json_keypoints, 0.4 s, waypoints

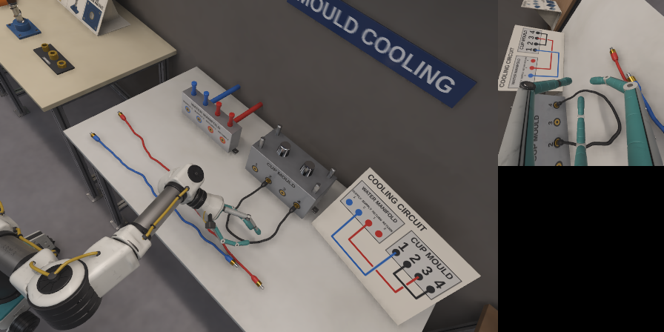R 485 -784 119, 23 -81 -54, -15 52 -84, 43, tips 0 -28 199, 24 14 200, -24 14 199. Base. Camera 63 -832 1030, 57 16 -81, 49 -85 18
{"arm": {"points": [456.5, -687.2, 183.9, 489.3, -800.6, 145.6, 480.0, -767.7, 92.4], "thumb": [0.0, -28.0, 199.5], "index": [24.4, 13.9, 199.5], "middle": [-24.3, 14.0, 199.4]}, "base": [0.0, 0.0, 0.000]}

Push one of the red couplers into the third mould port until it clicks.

{"arm": {"points": [446.4, -714.9, 156.4, 426.8, -829.5, 113.1, 433.0, -793.5, 61.3], "thumb": [0.0, -28.1, 199.5], "middle": [-24.3, 14.1, 199.4]}, "base": [0.2, 0.0, 0.000]}
